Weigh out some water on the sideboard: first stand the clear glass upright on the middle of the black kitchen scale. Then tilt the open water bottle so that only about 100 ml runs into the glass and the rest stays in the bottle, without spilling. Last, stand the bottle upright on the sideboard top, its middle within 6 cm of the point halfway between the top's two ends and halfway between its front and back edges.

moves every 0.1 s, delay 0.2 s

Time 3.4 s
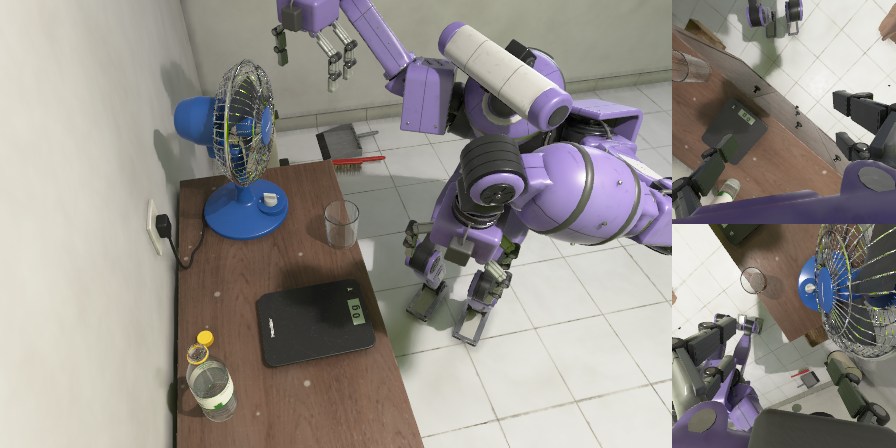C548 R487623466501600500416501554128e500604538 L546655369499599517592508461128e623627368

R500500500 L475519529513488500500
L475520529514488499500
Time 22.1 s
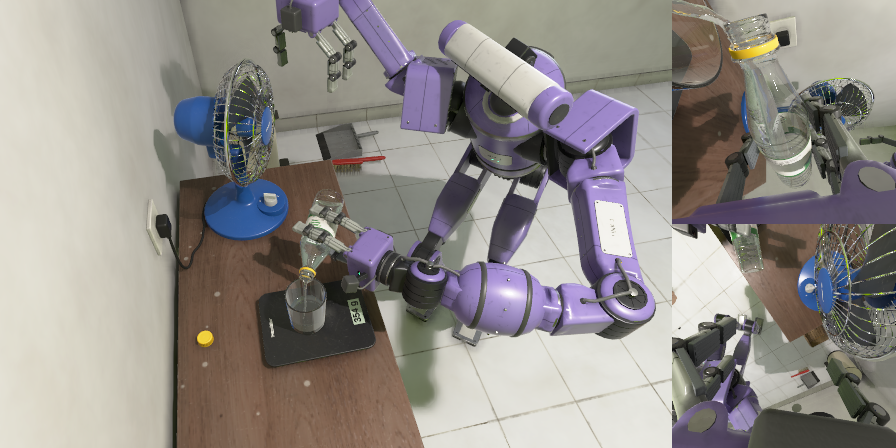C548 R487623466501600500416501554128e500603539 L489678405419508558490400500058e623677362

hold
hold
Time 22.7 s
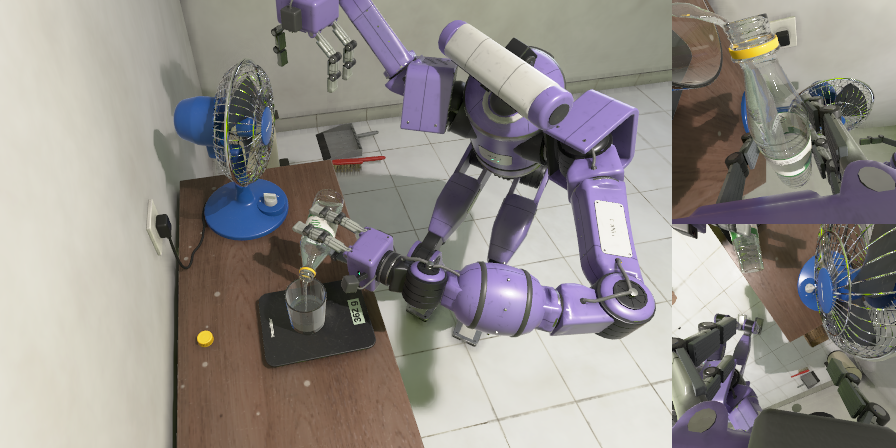C548 R487623466501600500416501554128e500603539 L489678405419508558490400500058e623677362

hold
L500500500
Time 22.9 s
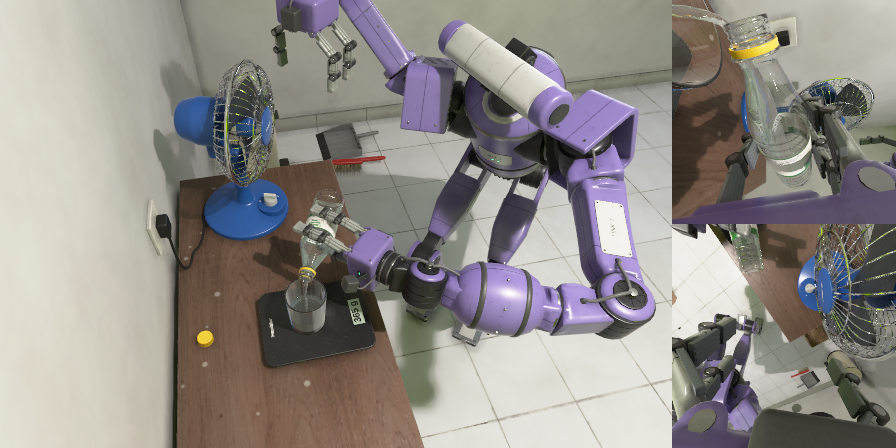C548 R487623466501600500416501554128e500603539 L489678405419508558490400500058e623677362

L500503500496500501500
L500506500490500502500
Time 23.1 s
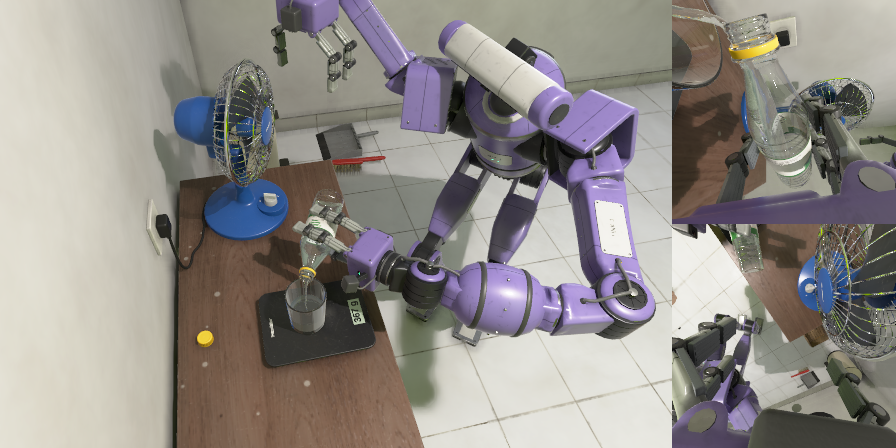C548 R487623466501600500416501554128e500603539 L489678405419508558490400500058e623677362

L500505500486500503500
L500502500483500504500
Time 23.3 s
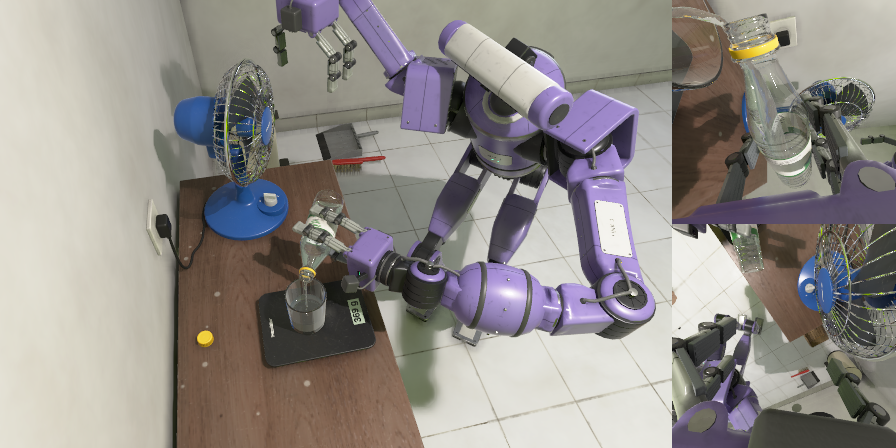C548 R487623466501600500416501554128e500603539 L489678405419509558491400502058e623677362

L500493500482500504500
L500483499482500503500
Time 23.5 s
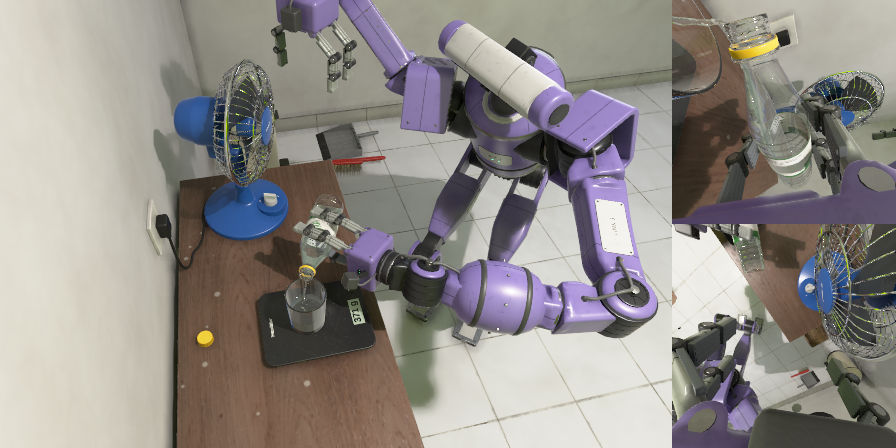C548 R487623466501600500416501554128e500603539 L489680405418514556494401516058e623673362

L500472495482500503500
L500465489481499503500
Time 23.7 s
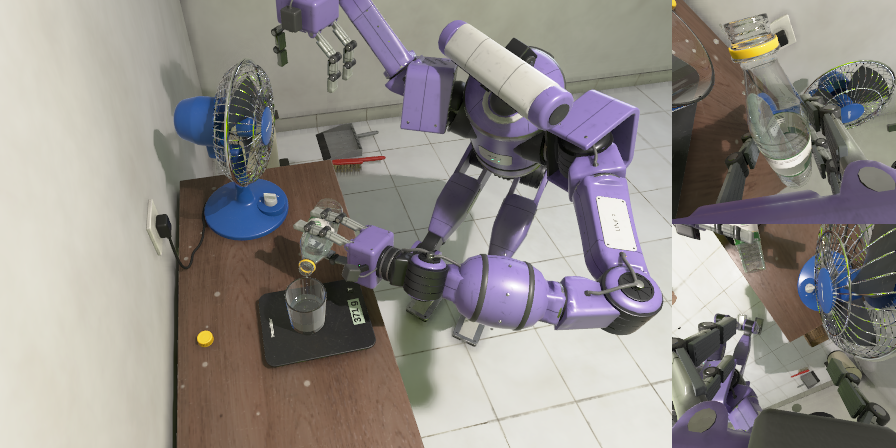C548 R487623466501600500416501554128e500603539 L488677405418519554497405530058e623666361

L500463478481498503500
L500464468482497503500
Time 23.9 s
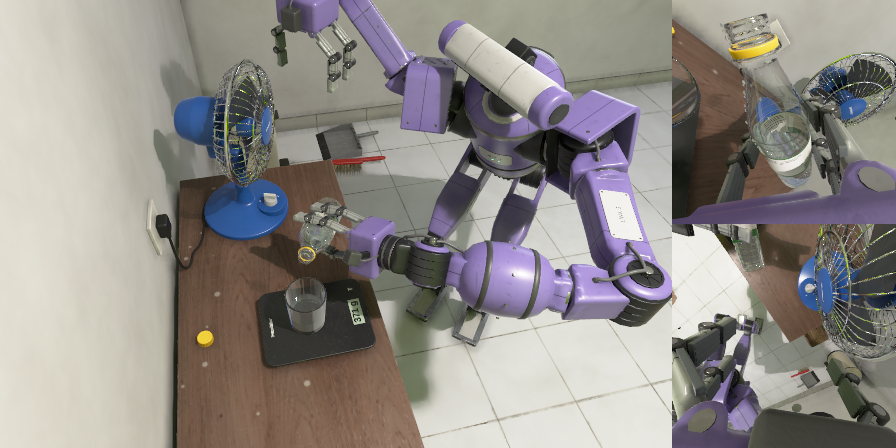C548 R487623466501600500416501554128e500603539 L488673405417523552499408540058e623661361

L499470458483496503500
L498476453484496503500
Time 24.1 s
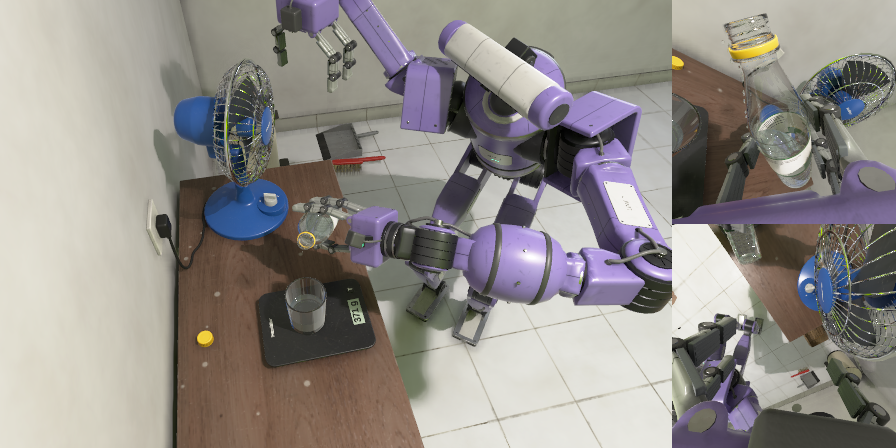C548 R487623466501600500416501554128e500603539 L488664400416528547501415553058e624652362

L496486448483496503500
L494496446482495503500e498495501
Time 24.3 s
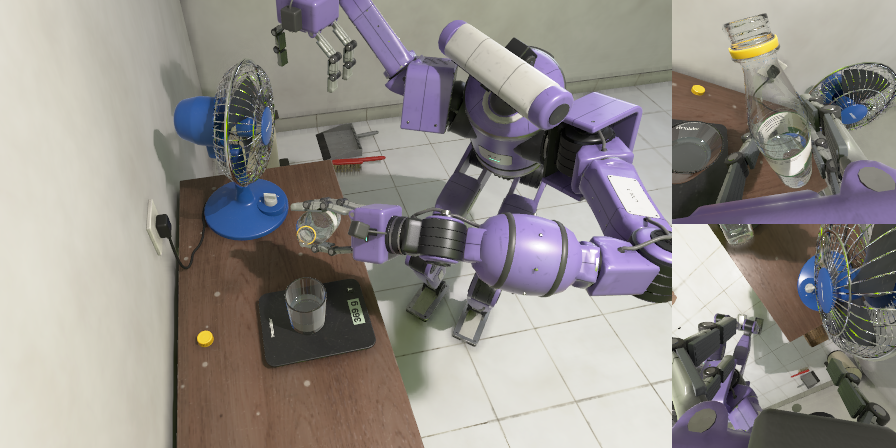C548 R487623466501600500416501554128e500603539 L488658392414532540501423564058e626646362

L494506448482496502500
L494514451482496502500
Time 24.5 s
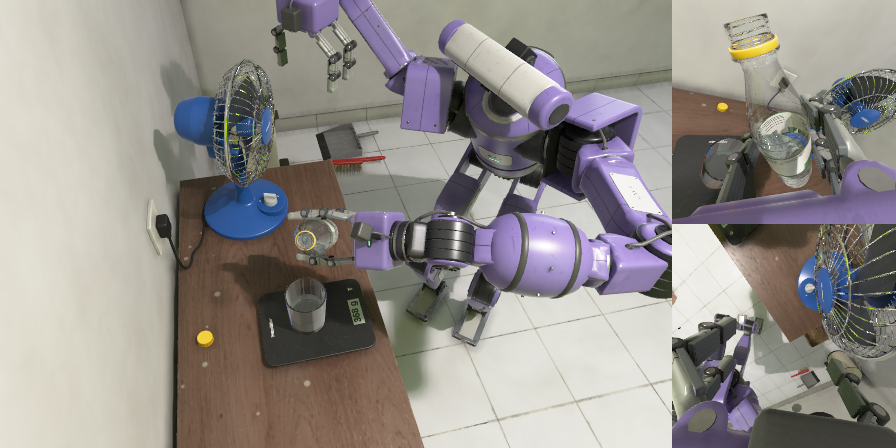C548 R487623466501600500416501554128e500603539 L488654380413535534501432574058e626645363

L494520452482496502500
L495524453482496502500
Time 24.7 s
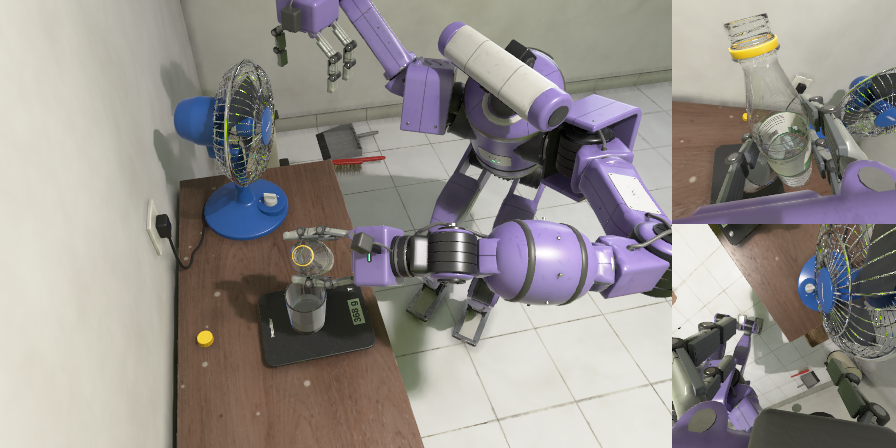C548 R487623466501600500416501554128e500604538 L486655369411538526500443582058e625645363

L494527453481497501500
L493530453481497501500
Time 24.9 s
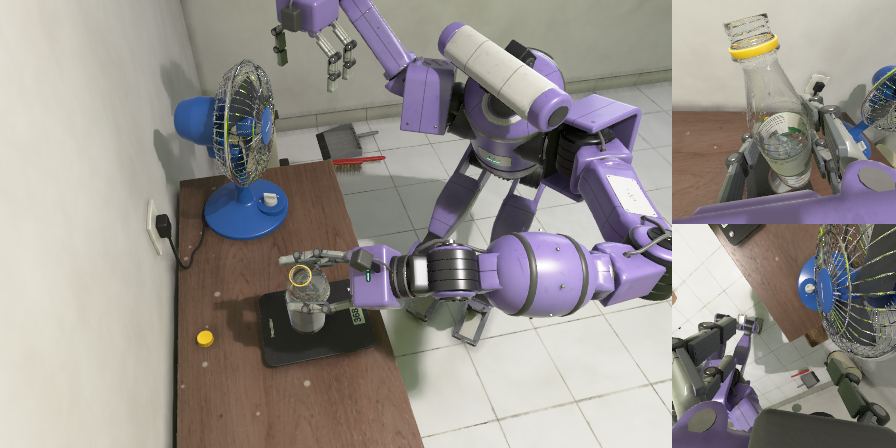C548 R487623466501600500416501554128e500604539 L485660356410540516498459591058e623648362

L493529456483497501500e489514500
L494527460484497501500
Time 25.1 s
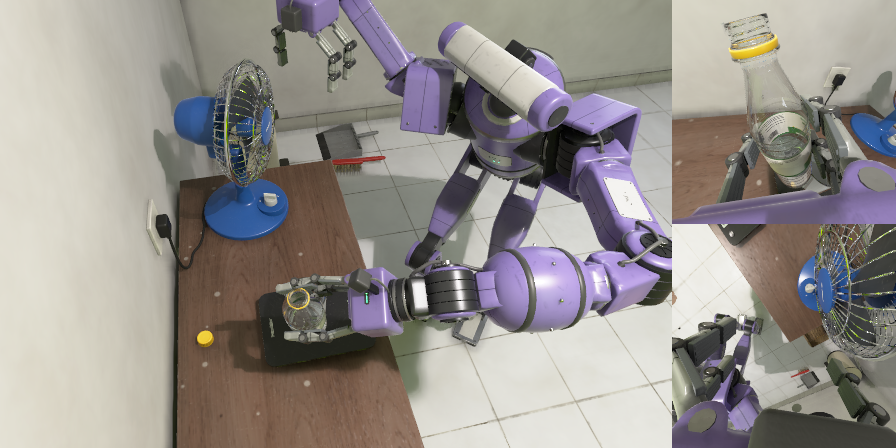C548 R487623466501600500416501554128e500604539 L484666345409541508496472596058e620652362

L494525466486497501500
L495525472489497501500
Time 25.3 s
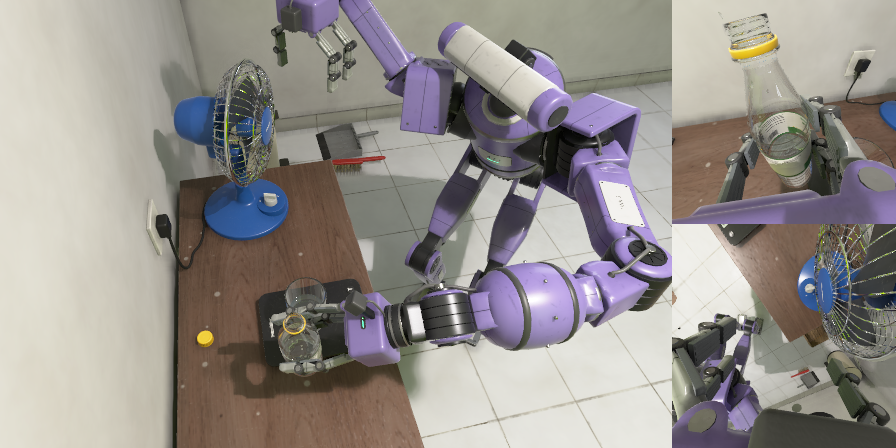C548 R487623466501600500416501554128e500604538 L482671338409541503495482598058e619653362

L496524483493498500500
L498522493496499500500
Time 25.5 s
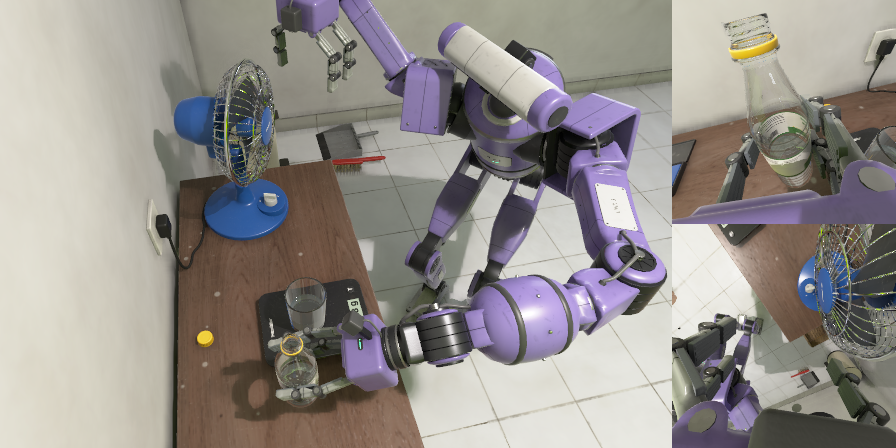C548 R487623466501600500416501554128e500604538 L481676330409541497493493600058e617657362

L499519499
L500514501
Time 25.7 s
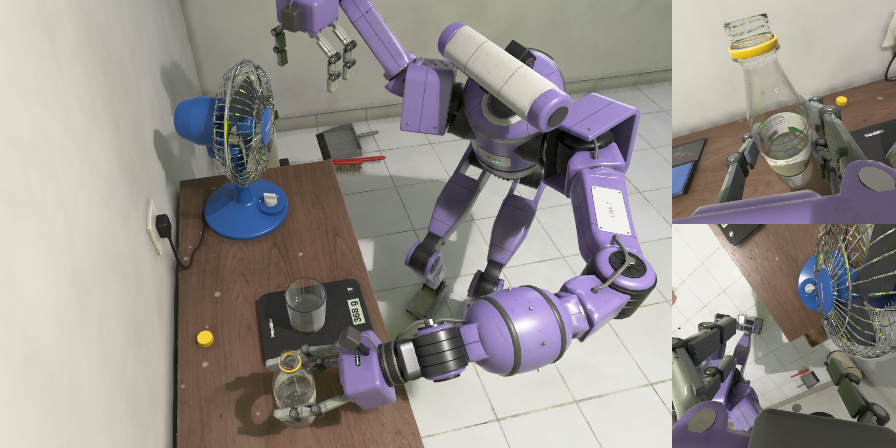C548 R487623466501600500416501554128e500604538 L481682326409541493492499600058e615660363

L501507501
hold
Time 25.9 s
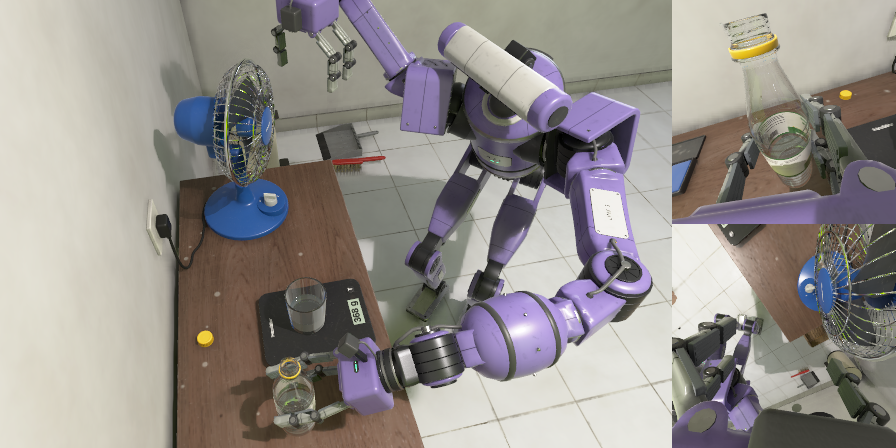C548 R487623466501600500416501554128e500604538 L480686325409540492491500600058e615663363

hold
hold
